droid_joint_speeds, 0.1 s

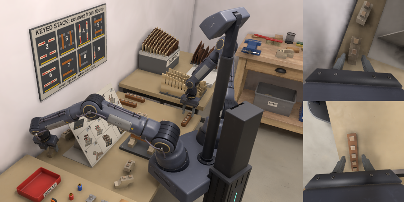R joints 20 32 3 117 -43 31 -95, 384 -306 60, 0 0 -100, 91 41 0, 50. L joints 32 62 -23 45 31 65 -104, 574 524 43, 25 -30 -92, -76 -65 0, 50. Torso joints 533. Base. Camera -668 946 1105, 64 -57 -52, -63 -77 6

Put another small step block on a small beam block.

[0.00, 0.00, 0.00, 0.00, 0.00, 0.00, 0.00, 0.54, 0.01, 0.04, 0.01, 0.01, 0.00, -0.05, -0.01, 0.54, 0.000, 0.000, 0.000, 0.00]
